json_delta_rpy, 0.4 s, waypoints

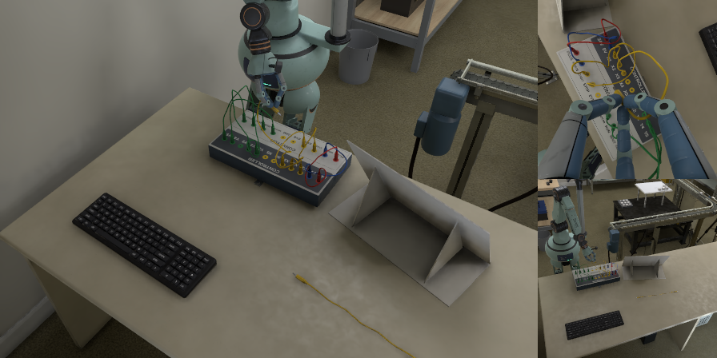R 341 210 236, 25 36 -90, 59 -79 -15, 8, tips 0 -18 147, 9 -3 142, -8 -3 142. Base. Camera 1338 881 1147, -58 -39 -71, -56 83 0

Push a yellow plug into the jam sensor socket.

{"arm": {"position": {"x": -49.2, "y": 5.2, "z": -29.8}, "rotation": {"roll": -24.6, "pitch": -7.7, "yaw": 10.6}, "grip": 0.06, "thumb": {"thumb_x": 0.0, "thumb_y": 1.4, "thumb_z": -0.4}, "index": {"index_x": -16.7, "index_y": -2.2, "index_z": -10.3}, "middle": {"middle_x": 16.5, "middle_y": -2.2, "middle_z": -10.5}}, "base": {"forward": 0.0, "left": -0.1, "turn_left": 0.0}}
